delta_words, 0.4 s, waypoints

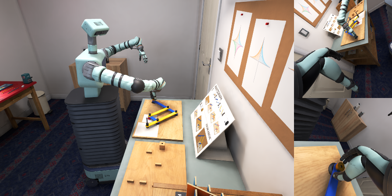R 24 683 1282, 0 100 0, -38 0 92, 37, tips 12 14 104, 18 64 105, 3 64 105. L -63 461 1674, 0 100 0, -57 0 82, 81, tips 13 10 103, 18 -89 104, 3 -90 105. Base. Camera 734, -2 46 89, 100 5 0

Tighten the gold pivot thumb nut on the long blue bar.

R up 1 ccw 17t500500500i500500500m500500500 L right 0 B500500500
